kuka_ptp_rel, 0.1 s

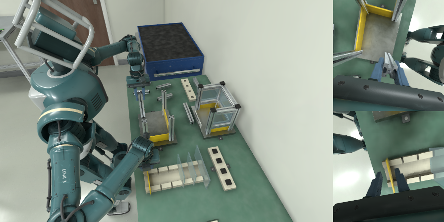R joints 96 85 -107 136 -93 76 -39, 296 -288 98, 1 14 -99, 100 -1 1, 32. L joints 84 37 -74 129 94 -89 1, 318 60 194, 0 -24 -97, -100 1 0, 25. Torso joints 434. Base. Camera 302 -679 857, 14 67 -73, 98 -21 0

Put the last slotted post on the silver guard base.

L: PTP_REL {A1 -0.16, A2 0.47, A3 0.03, A4 0.26, A5 -0.04, A6 0.05, A7 -0.23}
L: GRIP(0.3)
